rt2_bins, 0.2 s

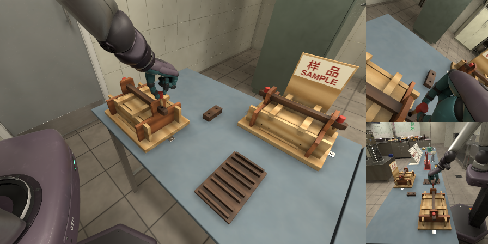R 403 273 185, 0 5 -100, 94 34 2, 6, tips 15 30 124, 16 58 125, 7 45 63, -10 42 56, -22 41 51. Base. Camera 269 -184 487, 31 67 -67, 91 -41 0

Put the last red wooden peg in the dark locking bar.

0 128 128 124 128 128 128 255 128 128 128 128 128 128 128 128 128 128 128 128 128 128 128 128 128 128
